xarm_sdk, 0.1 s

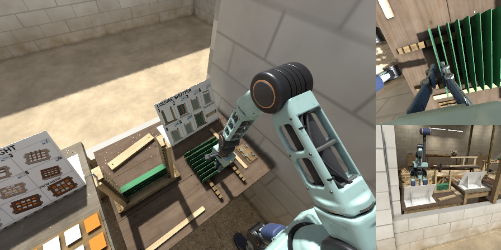R 432 -66 94, -1 0 -100, 100 -1 -1, 12. Base. Camera 225 285 948, 50 -34 -79, -55 -83 1
arm.set_servo_cartesian([432.4, -65.6, 93.7, -179.4, 0.2, 89.7])
arm.set_gripper_position(74)
base.move(0.0, 0.0, 0.0)

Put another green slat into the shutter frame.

arm.set_servo_cartesian([432.7, -65.6, 90.3, -179.5, 0.3, 89.6])
arm.set_gripper_position(71)
base.move(0.0, -0.1, 0.0)
